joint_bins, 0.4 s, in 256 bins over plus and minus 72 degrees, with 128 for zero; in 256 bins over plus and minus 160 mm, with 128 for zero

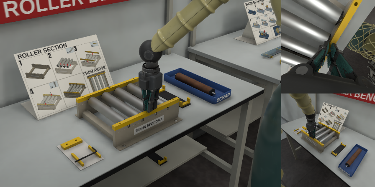R joints 157 -10 23 110 -1 -45 117, 630 38 115, 0 0 -100, -100 2 0, 8. Torso joints 506. Camera -59 959 783, 55 -69 -47, -78 -62 -1

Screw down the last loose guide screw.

129 125 126 128 133 128 136 0 128
